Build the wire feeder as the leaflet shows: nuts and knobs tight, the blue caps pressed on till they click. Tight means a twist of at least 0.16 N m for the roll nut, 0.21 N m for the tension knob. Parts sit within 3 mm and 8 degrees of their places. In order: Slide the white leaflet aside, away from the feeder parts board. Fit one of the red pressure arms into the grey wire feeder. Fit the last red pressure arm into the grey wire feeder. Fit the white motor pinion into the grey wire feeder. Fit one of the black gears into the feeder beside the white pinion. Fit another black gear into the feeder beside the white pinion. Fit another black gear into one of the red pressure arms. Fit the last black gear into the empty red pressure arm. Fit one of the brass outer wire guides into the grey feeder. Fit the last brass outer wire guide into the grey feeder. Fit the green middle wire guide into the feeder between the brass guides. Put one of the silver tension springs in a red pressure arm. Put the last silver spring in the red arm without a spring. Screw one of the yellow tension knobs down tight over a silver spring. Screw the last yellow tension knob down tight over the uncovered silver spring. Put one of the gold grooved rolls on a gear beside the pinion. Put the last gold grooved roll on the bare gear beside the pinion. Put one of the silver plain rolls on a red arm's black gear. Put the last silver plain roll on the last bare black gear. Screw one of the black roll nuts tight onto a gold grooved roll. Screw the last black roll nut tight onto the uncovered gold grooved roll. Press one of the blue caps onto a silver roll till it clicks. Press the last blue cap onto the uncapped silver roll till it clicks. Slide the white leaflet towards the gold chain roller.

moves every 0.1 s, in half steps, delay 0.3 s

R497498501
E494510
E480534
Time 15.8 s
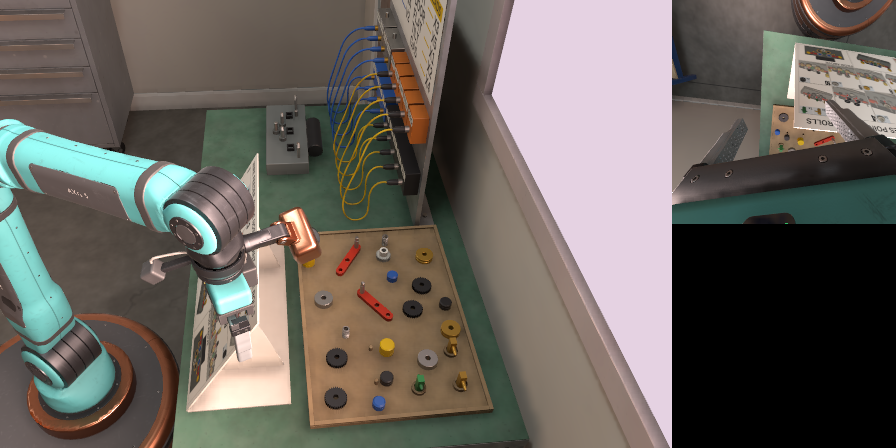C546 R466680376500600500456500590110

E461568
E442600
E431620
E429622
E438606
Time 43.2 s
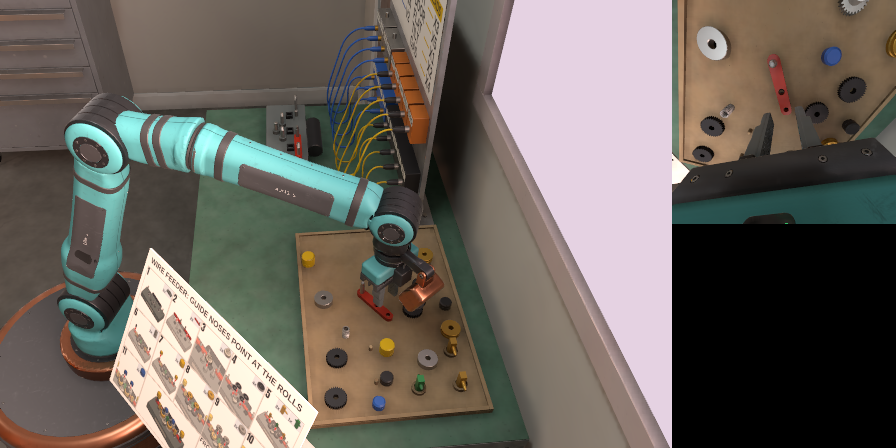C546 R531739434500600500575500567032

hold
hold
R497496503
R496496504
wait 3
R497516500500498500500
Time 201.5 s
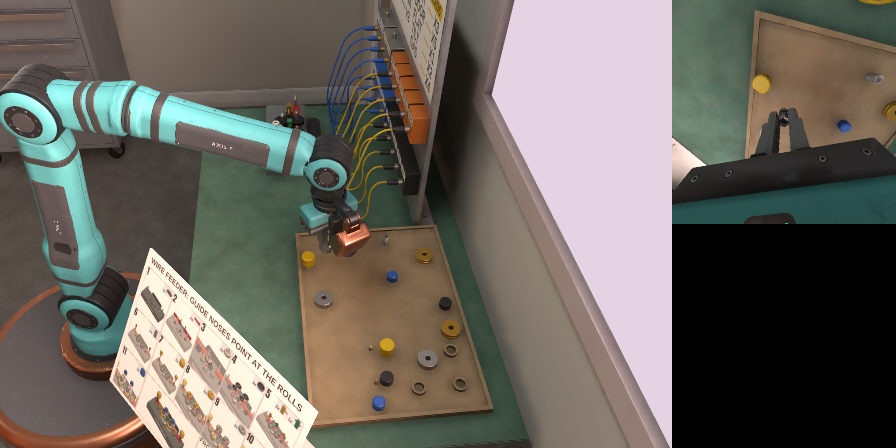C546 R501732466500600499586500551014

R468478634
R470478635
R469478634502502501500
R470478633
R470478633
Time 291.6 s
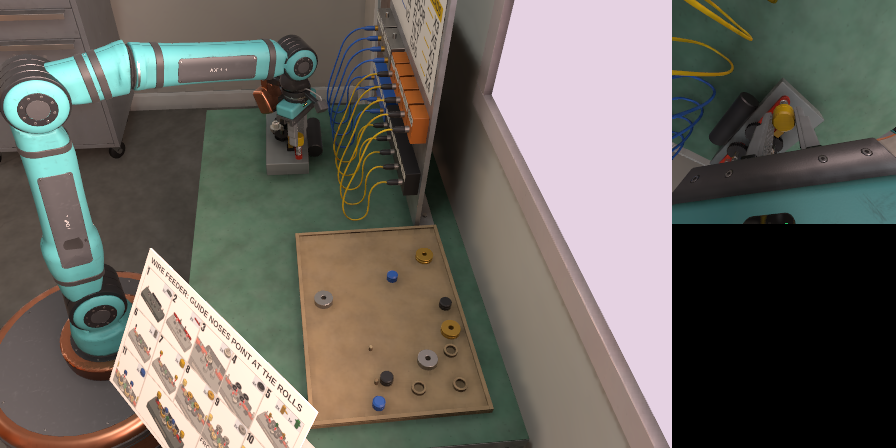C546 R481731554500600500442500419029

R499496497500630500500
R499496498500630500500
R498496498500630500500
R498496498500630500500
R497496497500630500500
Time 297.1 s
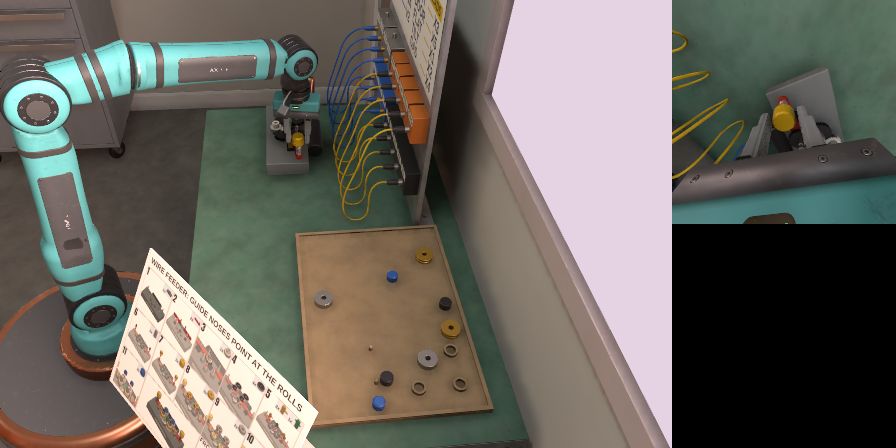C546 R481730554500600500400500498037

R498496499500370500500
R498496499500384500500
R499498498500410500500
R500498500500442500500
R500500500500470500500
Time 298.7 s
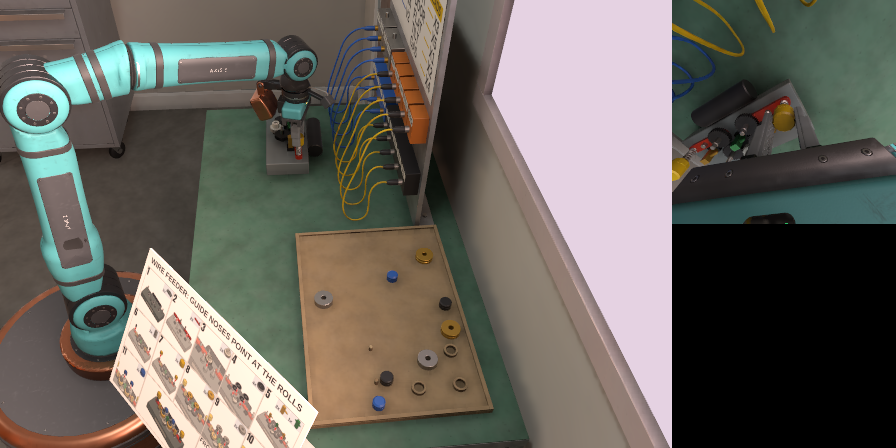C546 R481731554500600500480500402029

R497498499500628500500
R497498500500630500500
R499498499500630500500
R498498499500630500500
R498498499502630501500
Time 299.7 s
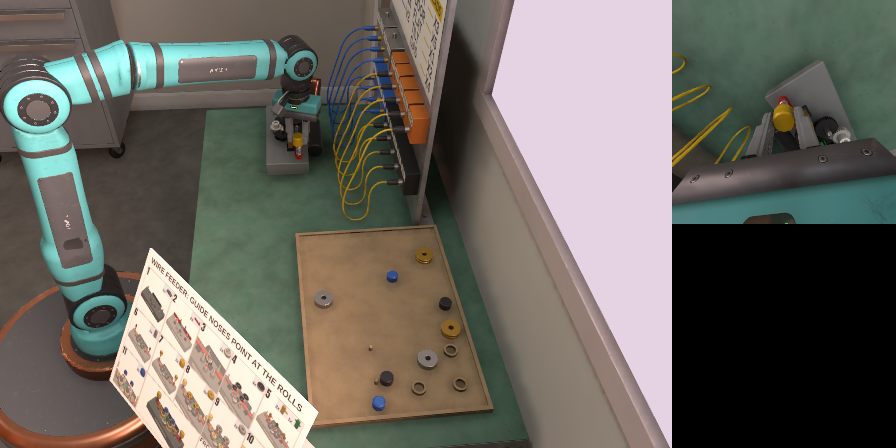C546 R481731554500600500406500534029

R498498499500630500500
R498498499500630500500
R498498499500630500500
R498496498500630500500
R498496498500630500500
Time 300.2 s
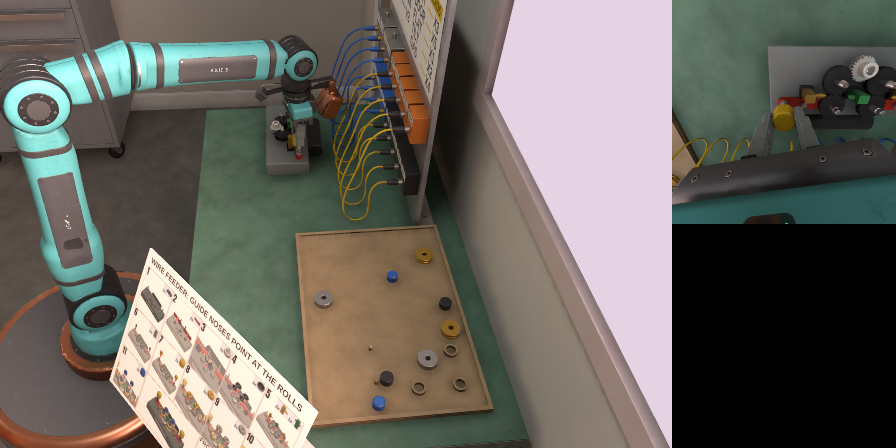C546 R481731554500600500478500598029

R498496499500630500500
R497496499500630500500
R499496498500630500500
R498496499500630500500
R498496499500630500500
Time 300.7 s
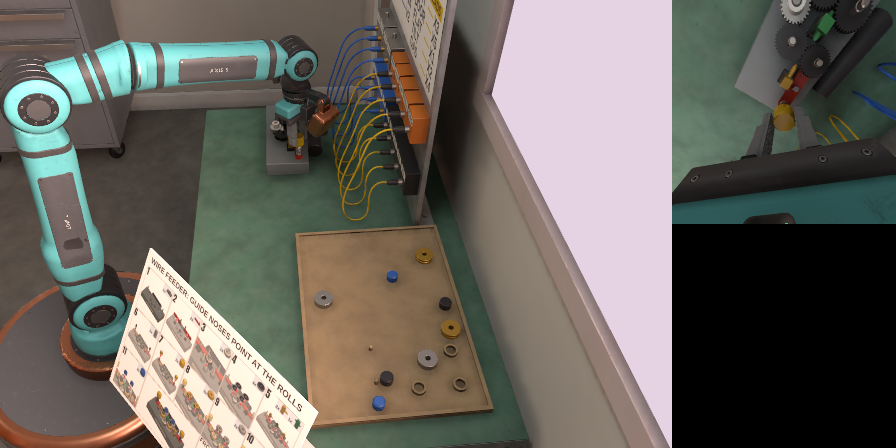C546 R481731554500600500570500571029

R498496499500630500500
R498496498500630500500
R498496498500626500500
R497496499500604500500
R497496499500576500500
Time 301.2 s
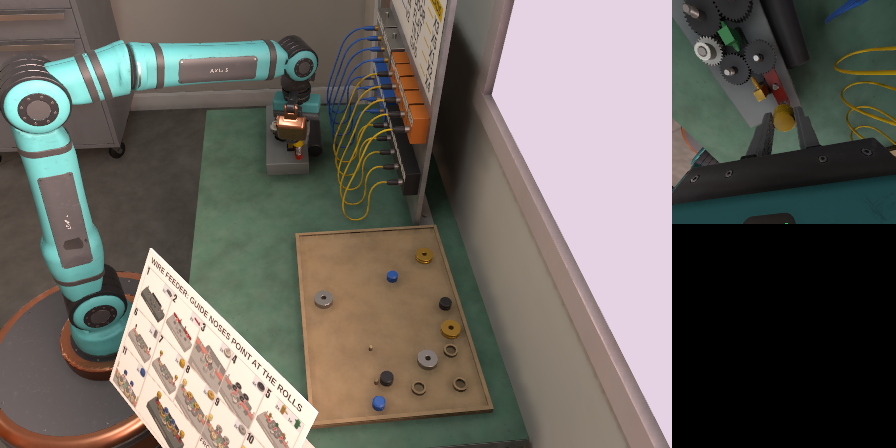C546 R481731554500600500598500480029

R499496498500544500500
hold
hold
hold
hold
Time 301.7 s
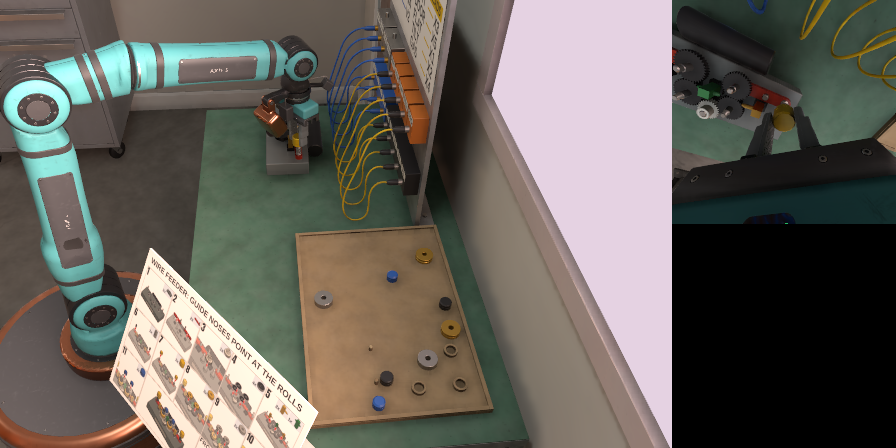C546 R481731554500600500567500425029

hold
hold
R497498497
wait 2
R497498497500500500510
R497498497500500500508
R498498499500492500500
R500498500500456500500
R500498500499414499500
R497498500499384499500
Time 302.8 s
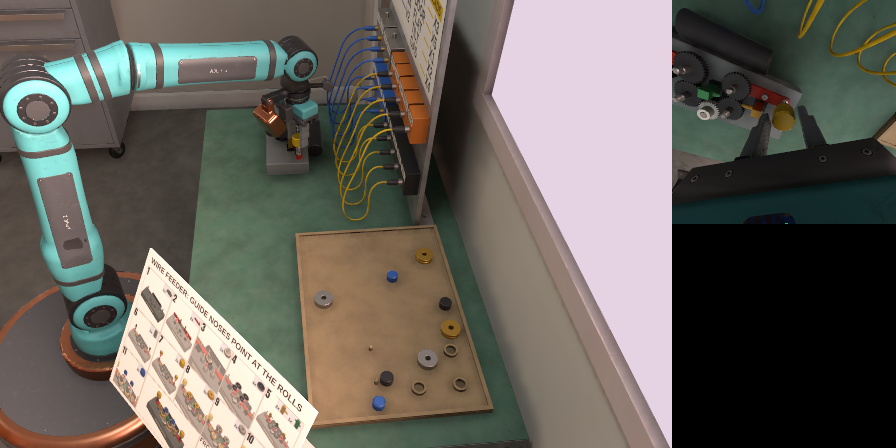C546 R481731554500600500566500425038

R497498500500374500500
R497498499500372500500
R500498498500372500500
R498498498500372500500
R498498500500372500500
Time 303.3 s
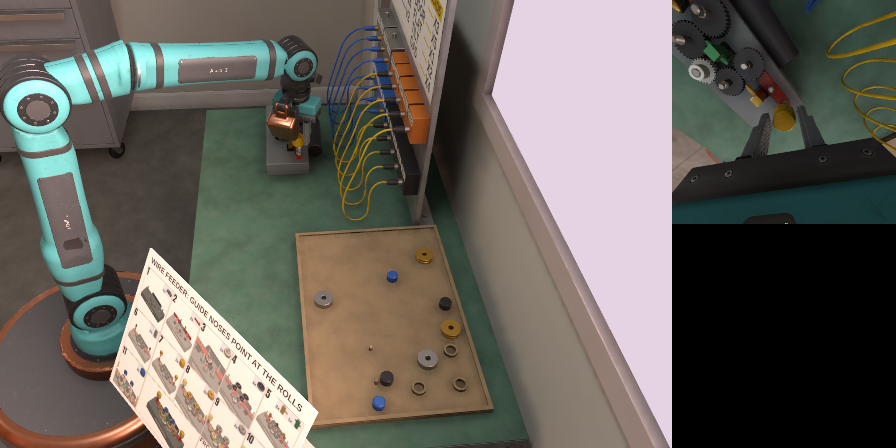C546 R481731554500600500597500476037

R498498499500372500500
R498498499501372498500
R499496499501372499500
R497496500502372499500
R497498499500372500500
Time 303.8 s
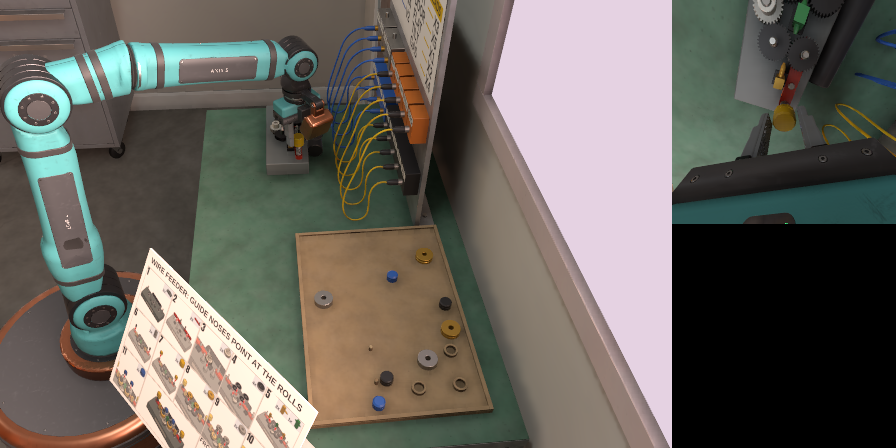C546 R481731554500600500574501568037

R498498499500372500500
R500498498500372500500
R500498500500372500500
R498498499500372500500
R498498499500372500500
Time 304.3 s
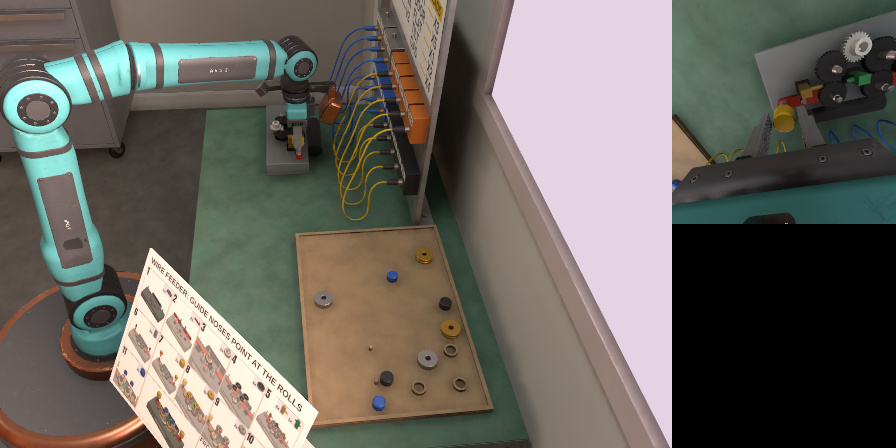C546 R481731554500600500484500599037

R499496499500372500500
R499498498500374500500
R499498498500374500500
R498498499500372500500
R498496500500372500500
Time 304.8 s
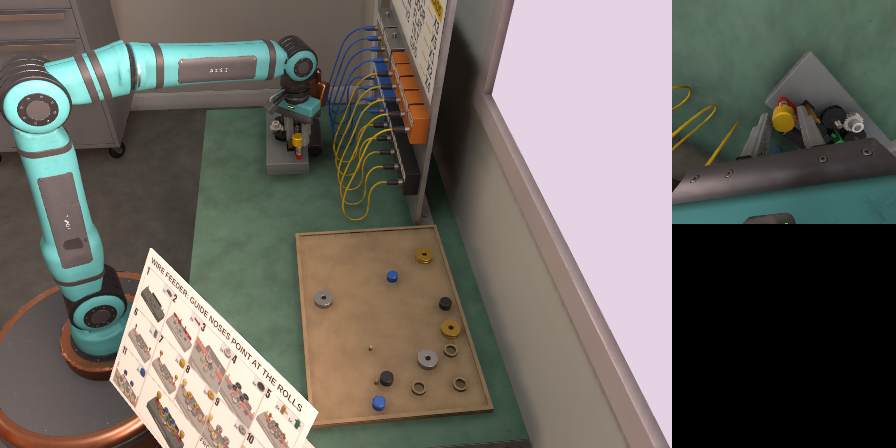C546 R481731554500600500409500542037

R498498500500372500500
R498498499499372502500
R498498499499372502500
R499498499500372500500
R499498498500376500500
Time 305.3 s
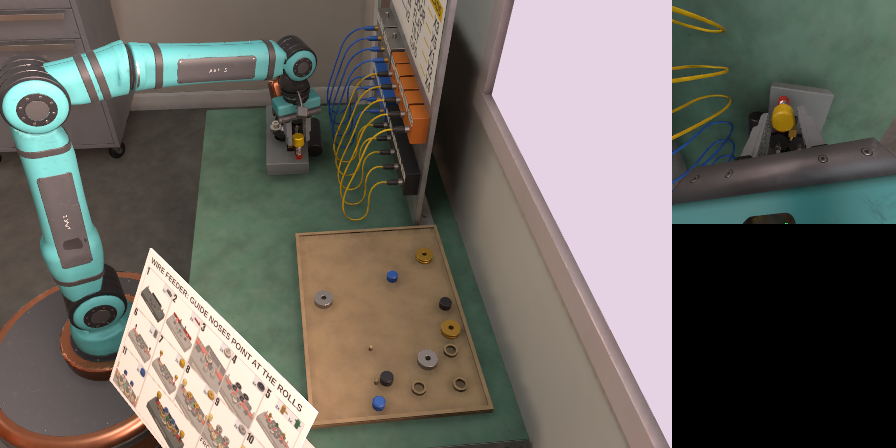C546 R481731554501600500415501448037

R499498498500398500500
R500498500500424500500
R500498500500458500500
R498498500
hold
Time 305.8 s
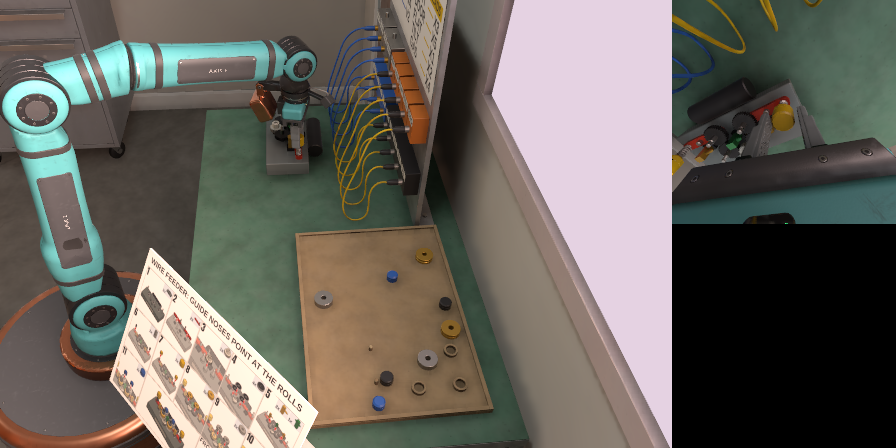C546 R481731554500600500492500400037

hold
R498498498500500500463
hold
hold
hold
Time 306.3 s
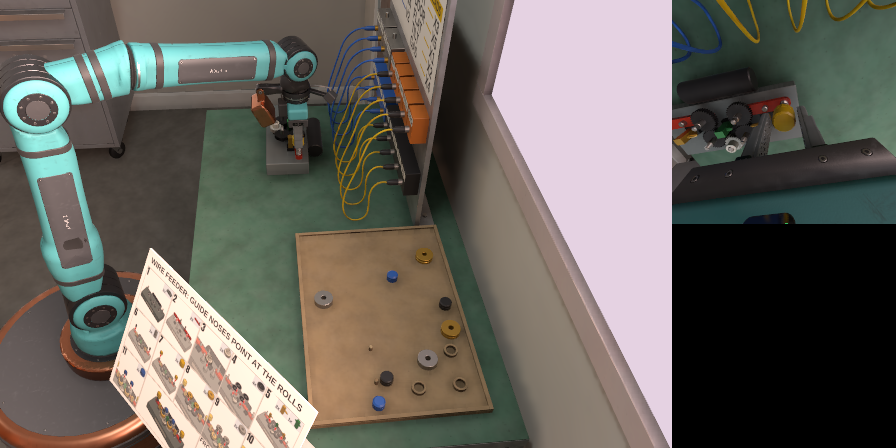C546 R481731554500600500511500401037

R498498498500508500500
R498498498500544500500
R498498498500588500500
R498498498500620500500
R498498498500632500500
R497498499500634500500
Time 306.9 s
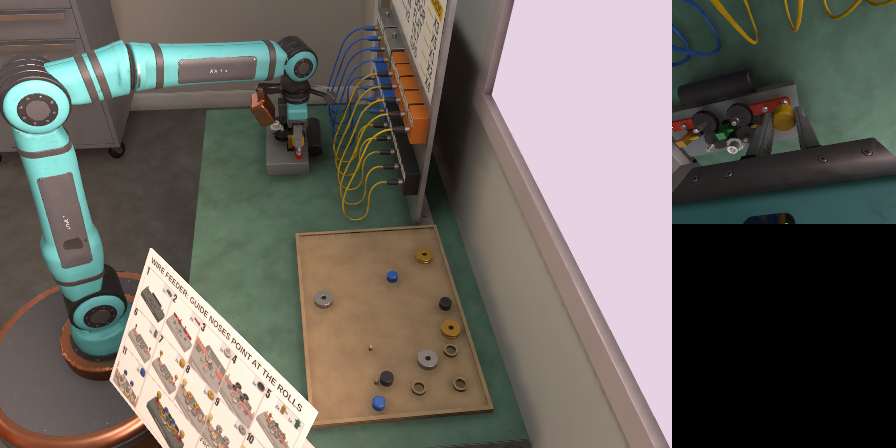C546 R481731554500600500503500400029

R499498498500634500500
R499498498500634500500
R498498499500636500500
R499498497500634500500
R499498498500634500500
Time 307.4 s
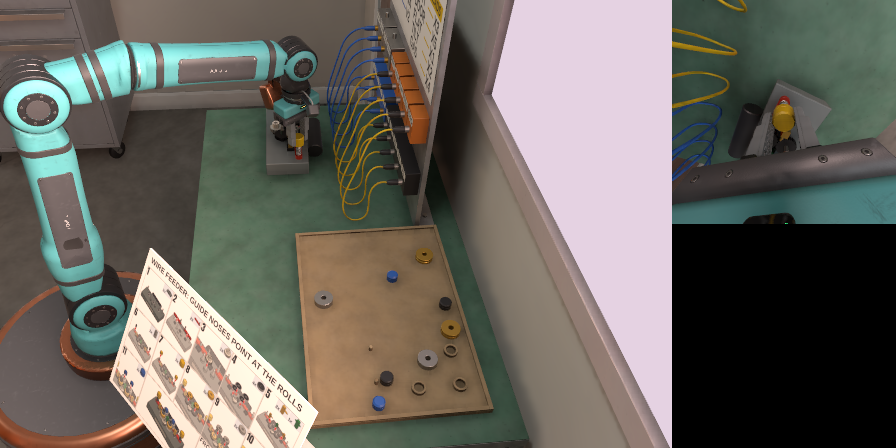C546 R481731554500600500420500440029

R498498498500634500500
R498498498500634500500
R497498497500632500500
R496498498500632500500
R497498497500634500500
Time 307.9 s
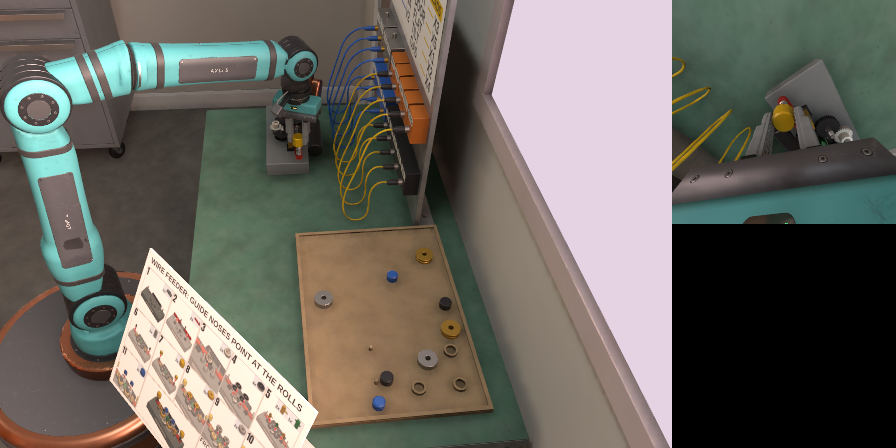C546 R481731554500600500407500538029

R497498498500634500500
R496498499500634500500
R496498497500632500500
R496498498500632500500
R498498499500634500500
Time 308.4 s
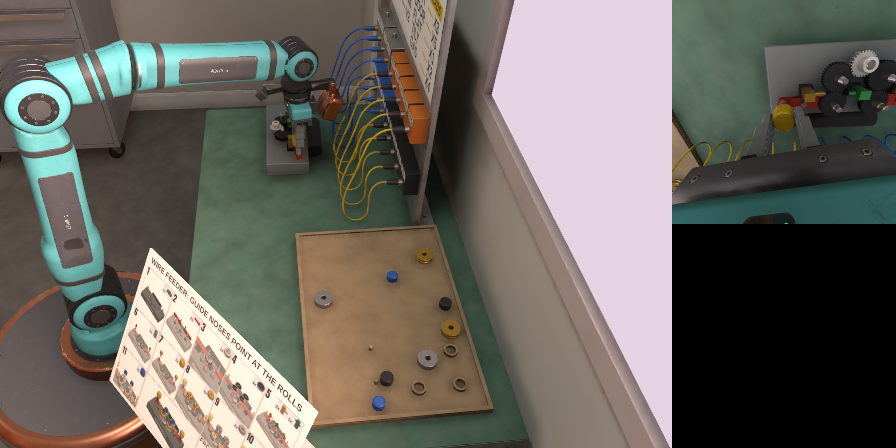C546 R481731554500600500484500599029

R497498499500634500500
R497496500500634500500
R497496500500632500500
R498496499500632500500
R498496499500620500500
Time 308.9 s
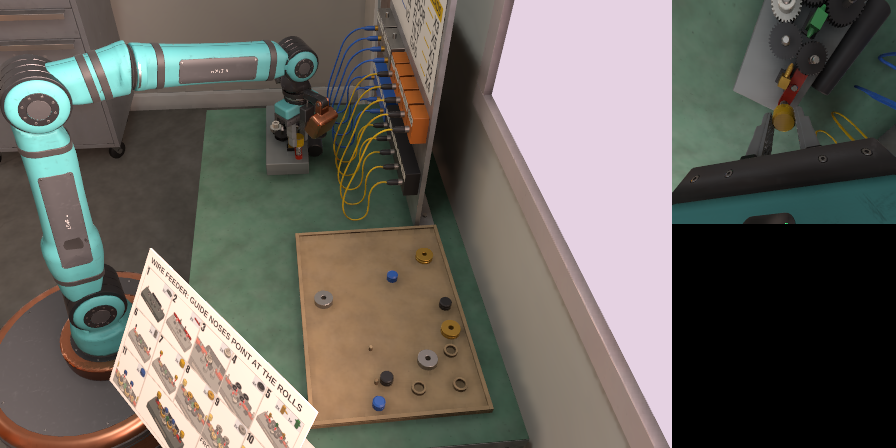C546 R481731554500600500576500565029

R498496500500606500500
R498498498500586500500
R498498498500568500500
R497498499500542500500
R497498499500522500500
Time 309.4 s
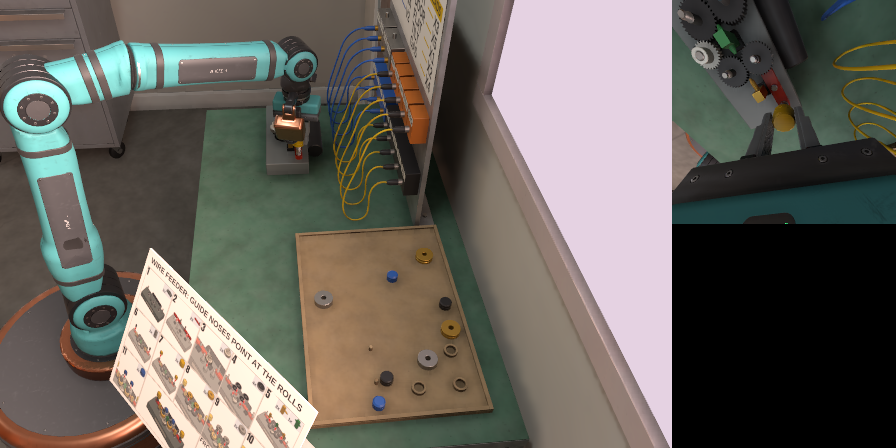C546 R481731554500600500598500478029

hold
hold
hold
R497498499500502500510
R497498499500502500508
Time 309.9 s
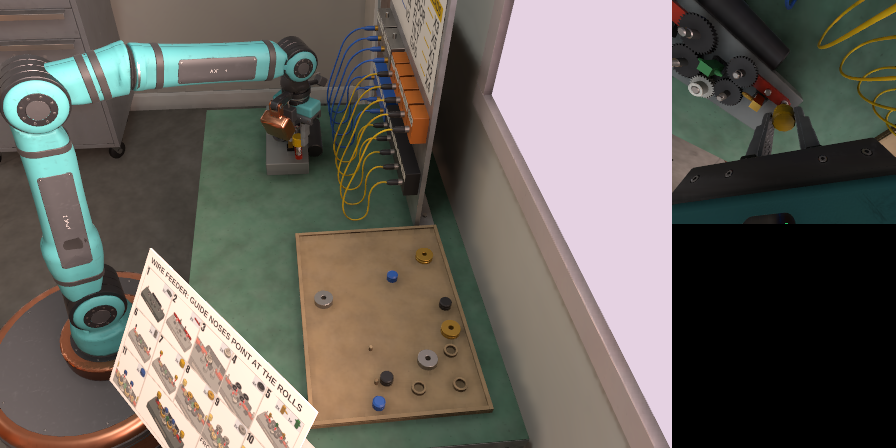C546 R481731554500600500586500450029

hold
hold
R500488500
R499470498
R496456489
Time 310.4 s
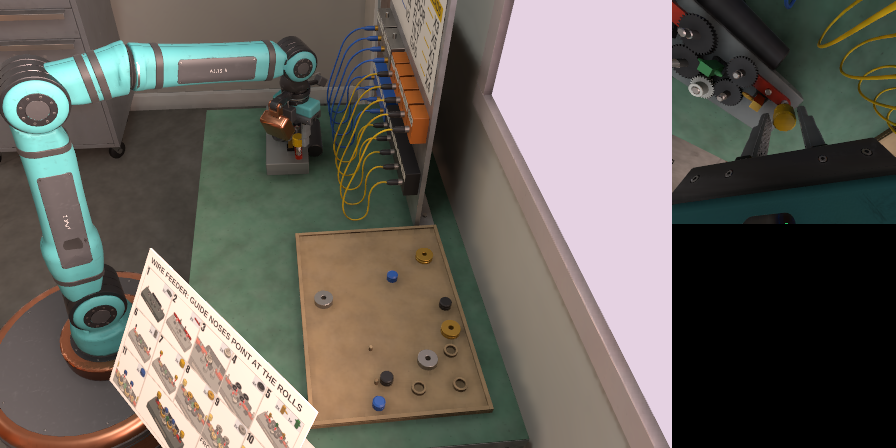C546 R481731554500600500586500449037

R490452468
R485458439500502500515
R480470407
R478484382500504500500
R481496371500506500500
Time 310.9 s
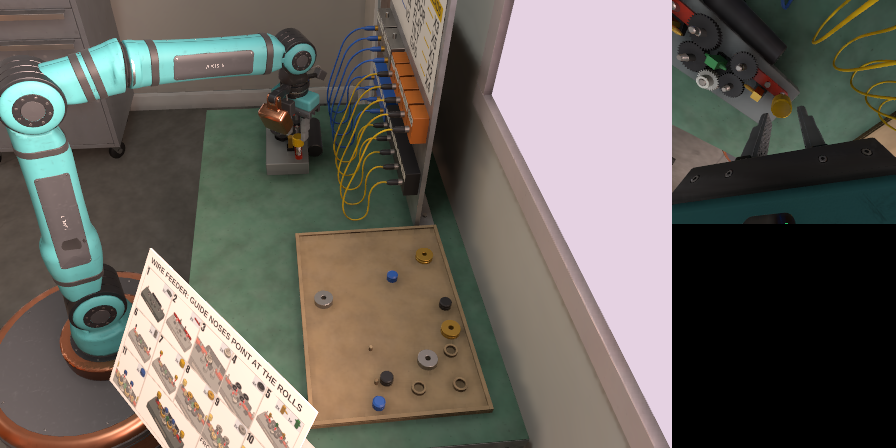C546 R480725551500600500586500449039

R485504368500508500500
R491508366498508501500
R499508365497508499500
R509510365497508499500
R521510367497508499500
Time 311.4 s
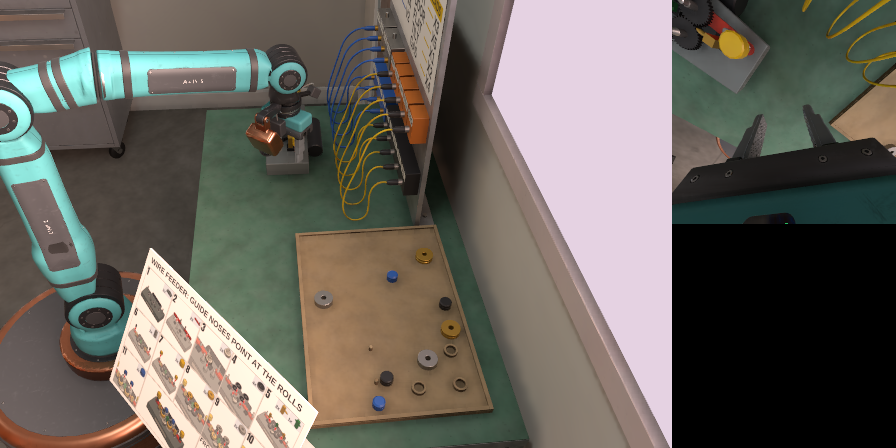C546 R476722525500600501584500445052

R534512371498508501500
R550514378498508501500
R568514386499508498500
R583514397499508498500
R598514411497508500500
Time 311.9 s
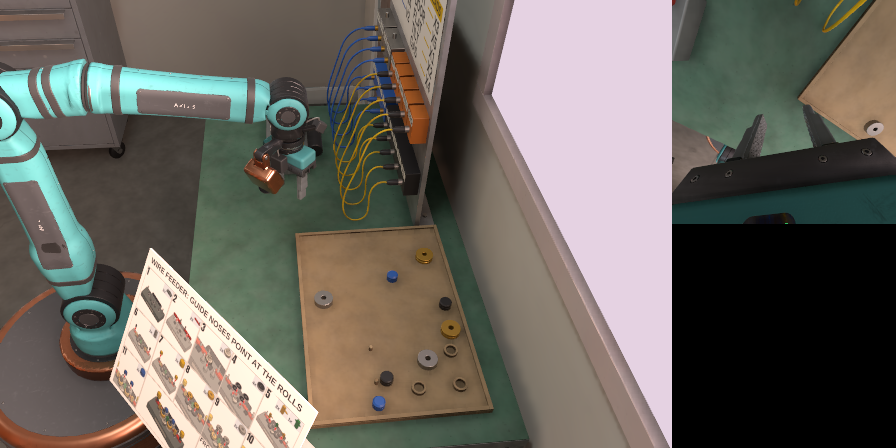C546 R481725497500600501580501440052

R611514428497508500500
R618514443497508500500
R625512459499508498500
R629512472499508498500
R632510483499508498500
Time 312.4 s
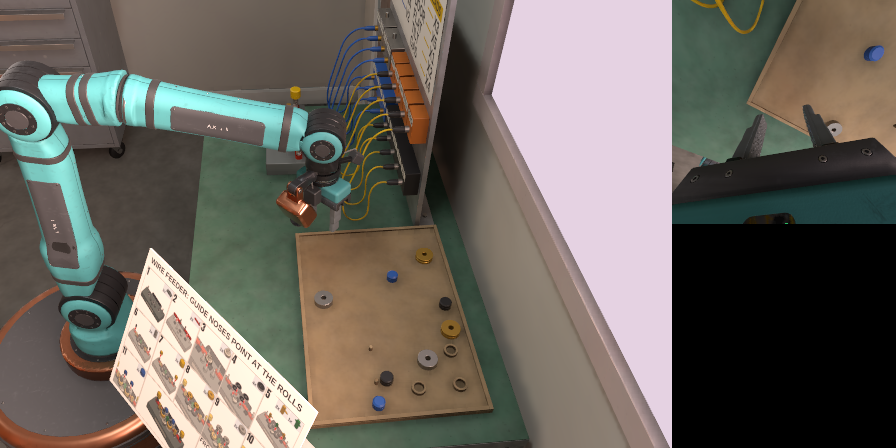C546 R501728476500600501577501436052

R632510492499508499500
R632510501499508499500
R628512508499508499500
R620518512501506499500
R606522513501504499500
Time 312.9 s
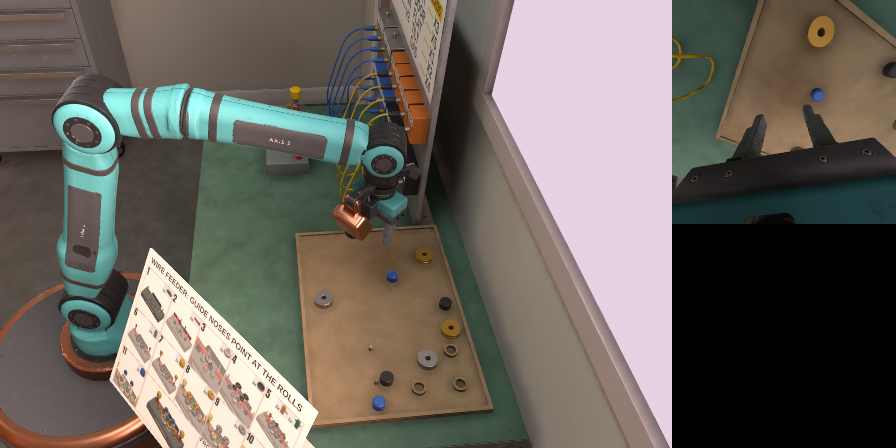C546 R530731471500600500573500431052

R581526512
R554528511
R527524507
hold
hold
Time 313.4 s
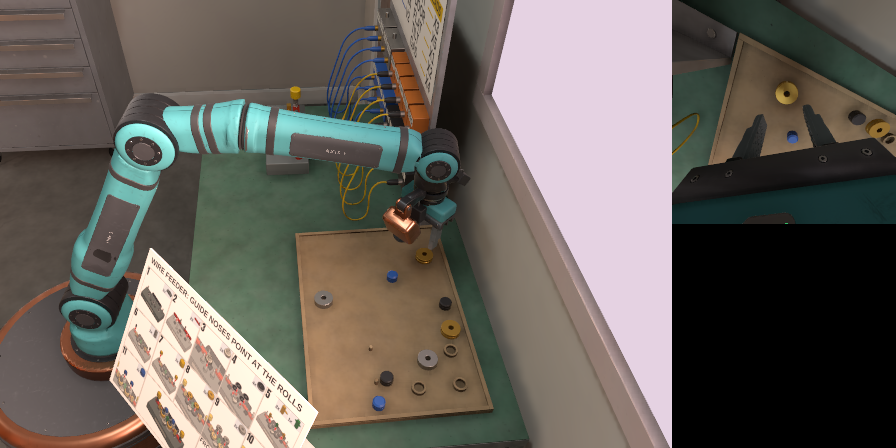C546 R554736473499600500570501429052

R499498501
hold
hold
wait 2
R497496503
hold
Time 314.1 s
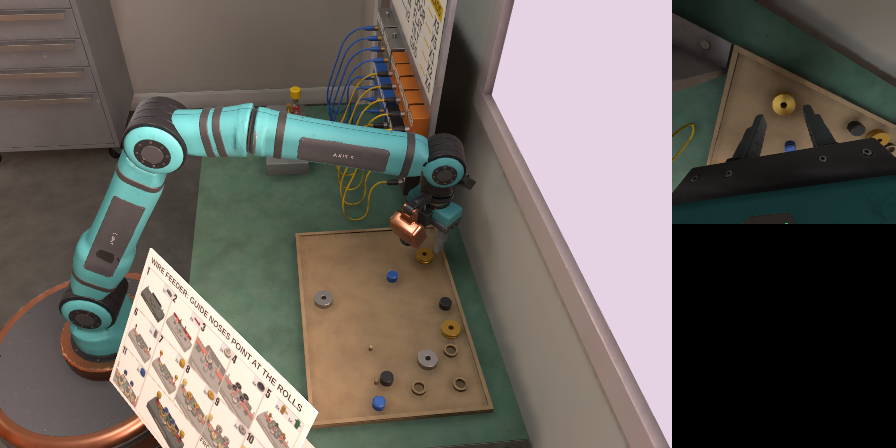C546 R556739474500600500570500429052

hold
R496498501
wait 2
R497516500
R499534499
R499550499
R497550500500502500500
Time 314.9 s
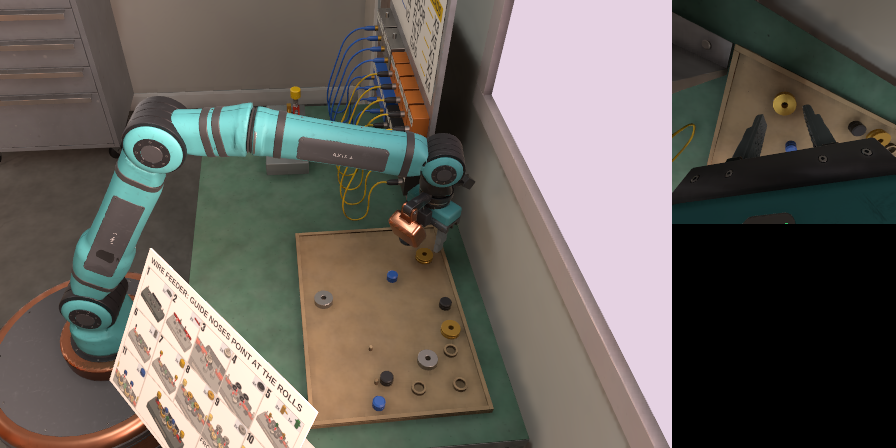C546 R556739474500600500570500429052

R497540500
R496528501
R497514500
hold
hold
